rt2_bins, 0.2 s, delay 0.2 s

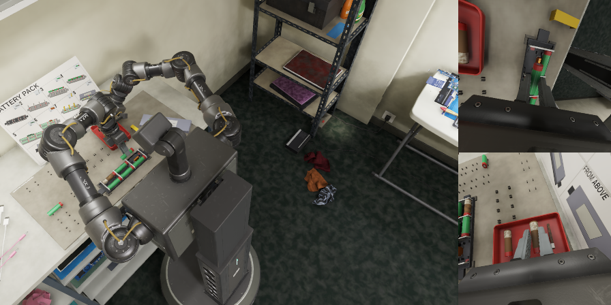R 649 -98 927, 7 71 -70, 99 -11 -1, 16. L 452 -44 941, -31 2 -95, -95 3 31, 17. Base. Camera -391 322 2172, 33 -43 -84, -79 -61 0

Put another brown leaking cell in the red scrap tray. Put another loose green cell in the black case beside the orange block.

0 128 128 128 128 128 128 226 128 127 121 128 129 128 225 128 128 128
